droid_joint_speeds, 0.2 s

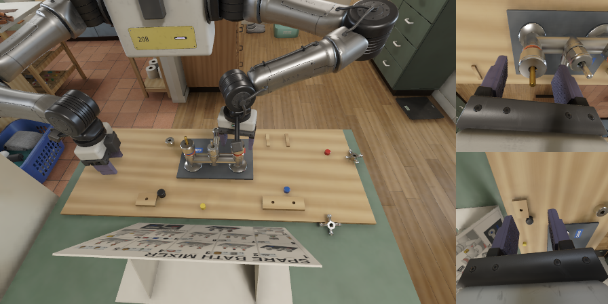R joints 78 32 -86 109 -100 92 -18, 474 -97 1010, 0 0 -100, -100 -8 0, 46. L joints 90 58 -105 130 80 -78 63, 384 241 994, 0 0 -100, -18 -98 0, 68. Torso joints 387. Base. Camera 816 253 1485, -62 -6 -78, -4 100 -5

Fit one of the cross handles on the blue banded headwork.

[-0.01, -0.01, 0.00, 0.00, 0.00, 0.00, 0.00, 0.52, 0.29, 0.16, 0.03, 0.08, 0.29, -0.13, -0.13, 0.28, 0.002, 0.000, 0.000, 0.00]
